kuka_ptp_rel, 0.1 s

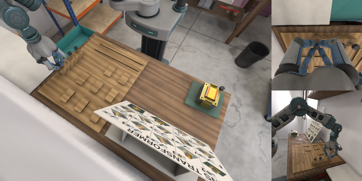R joints 57 -48 44 75 0 61 -143, 621 -211 80, 0 0 -100, -70 71 0, 22, tips 0 -20 157, 19 0 157, 0 21 157, -20 0 157. Torso joints 592. Base. Camera 758 335 617, -37 -21 -91, -51 86 1

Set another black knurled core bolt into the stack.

GRIP(2.6)
SET_thumb({thumb_x 0.0, thumb_y 3.1, thumb_z -2.1})
SET_index({index_x -9.2, index_y 0.0, index_z -4.8})
SET_middle({middle_x 0.0, middle_y -6.2, middle_z -4.0})
SET_ring({ring_x 8.7, ring_y 0.0, ring_z -4.0})
